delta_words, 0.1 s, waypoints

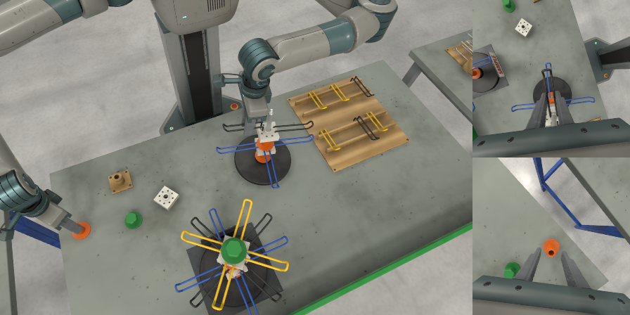R -476 868 246, 0 100 0, -88 0 47, 52. L 39 731 493, -5 100 0, -19 -1 98, 21. Base. Camera 944, 1 88 47, 100 -1 0

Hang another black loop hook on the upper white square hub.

R right 1 up 1 away 1 L left 2 down 5 near 2 tipaway 0 close 21 B500500500
